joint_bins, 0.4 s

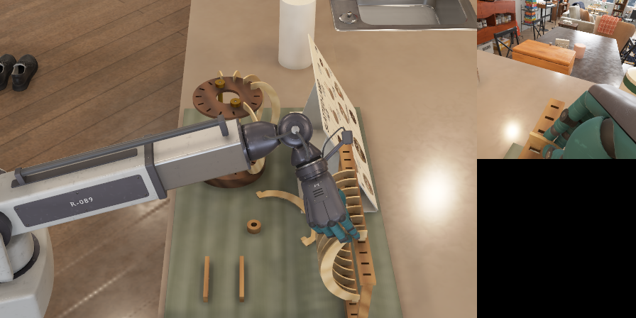R joints 8 103 153 -41 -81 105, 737 -227 1181, 47 -13 -87, -27 -96 0, 0, tips 16 41 121, 24 56 121, 6 56 122, -8 29 64, -17 31 57. Torso joints 709. Base. Camera 277 -1150 2233, 19 74 -65, 97 -26 -1

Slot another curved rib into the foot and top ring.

128 135 133 129 123 123 0 128 128 128 128 128 128 128 128 128 128 128 128 128 128 128 128 128 128 128
